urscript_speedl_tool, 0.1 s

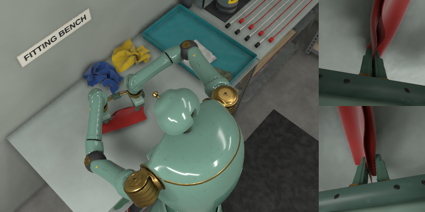R -110 1499 845, -1 100 -6, -47 5 88, 16. L -259 1500 769, 5 100 -3, 47 -5 -88, 4. Base. Camera 2330, 1 87 49, 100 -1 0

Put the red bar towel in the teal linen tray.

speedl(in_tool([-0.015, -0.021, -0.091, 0.00, 0.00, 0.00]), a=5) # right
rq_move(224) # right
speedl(in_tool([0.023, 0.023, -0.084, 0.00, 0.00, 0.00]), a=5) # left
rq_move(243) # left
set_base([0.000, 0.000, 0.00])
